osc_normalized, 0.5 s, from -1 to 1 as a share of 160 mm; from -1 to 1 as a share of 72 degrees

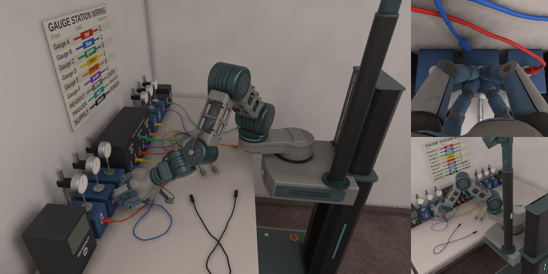R 649 312 920, 81 1 -59, 41 71 57, 5, tips 0 -12 156, 11 0 156, 0 11 156, -10 0 156. Base. Camera 287 956 1566, 11 -85 -52, -99 -13 0

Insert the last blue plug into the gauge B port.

[0.008, -0.003, 0.000, 0.000, 0.000, 0.000, 1.00, 0.000, 0.002, -0.003, -0.004, 0.000, 0.000, 0.000, 0.000, 0.000, 0.005, 0.000, 0.001, 0.000, 0.000, 0.000]
